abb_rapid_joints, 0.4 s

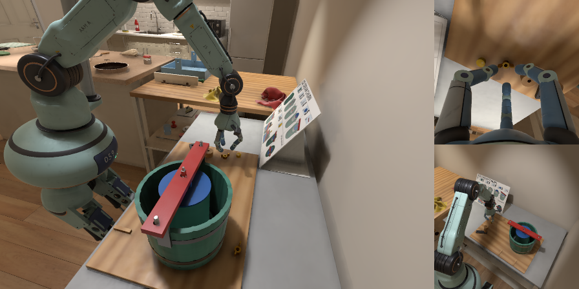R joints -7 39 96 -1 37 -164, 508 62 854, 0 0 -100, -99 14 0, 35, tips 0 -26 147, 22 12 147, -22 13 147. Torso joints 280. Base. Camera 496 -586 1295, -3 83 -56, 100 6 4
MoveAbsJ [-6.7,38.8,96.4,-1.4,37.4,-164.4], vmax, fine, tool0;
g_MoveTo 35.2;
Set_thumb [0.0,-25.7,146.8];
Set_index [22.3,12.5,146.8];
Set_middle [-22.3,12.7,146.8];
Set_torso [280.0];
Set_base [0.0,0.0,0.0];

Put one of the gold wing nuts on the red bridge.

MoveAbsJ [-6.8,40.1,96.2,-1.5,36.2,-164.0], vmax, fine, tool0;
g_MoveTo 36.0;
Set_thumb [0.0,-26.2,147.2];
Set_index [22.9,12.7,147.0];
Set_middle [-22.8,12.9,147.0];
Set_base [-0.2,-0.2,0.0];
